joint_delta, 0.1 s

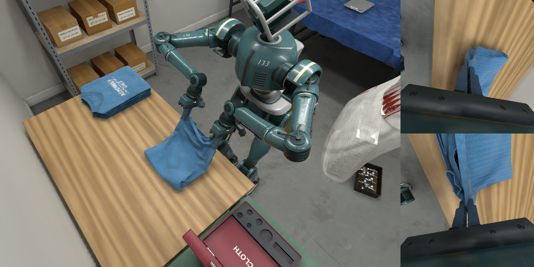R joints 84 43 -97 131 -126 85 2, 402 -129 924, 42 0 -91, 91 -1 42, 5. L joints 88 35 -101 128 -124 84 8, 404 92 925, 43 0 -91, 91 1 43, 3. Torso joints 397. Base. Camera 880 540 1871, -40 -46 -80, -76 65 0

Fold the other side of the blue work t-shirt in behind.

R477503482517452496525495 L479499481517453500528497 B500500500
